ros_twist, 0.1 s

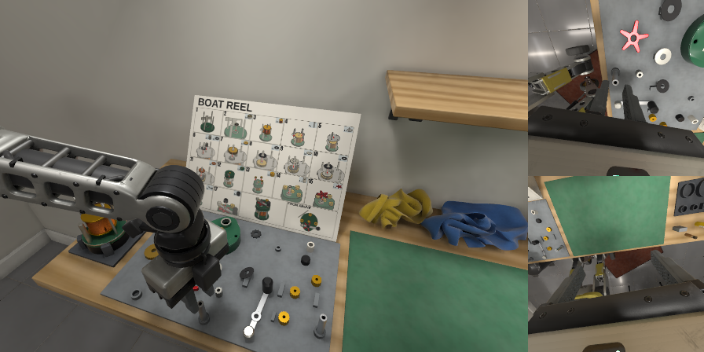R 370 -330 362, 0 0 -100, 0 -100 0, 110. L 322 172 79, 0 0 -100, 93 -37 0, 24. Base. Head 13 36. Camera 125 20 481, 79 18 -58, 23 -97 0

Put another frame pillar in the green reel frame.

right_twist: {linear: {x: 0.000, y: 0.000, z: 0.000}, angular: {x: 0.00, y: 0.00, z: 0.00}}
right_gripper: {position: 0.110}
left_twist: {linear: {x: -0.013, y: -0.007, z: -0.054}, angular: {x: 0.00, y: 0.00, z: 0.00}}
left_gripper: {position: 0.024}
cmd_vel: {linear: {x: 0.000, y: 0.000}, angular: {z: 0.00}}
head: {pan: 0.00, tilt: 0.00}
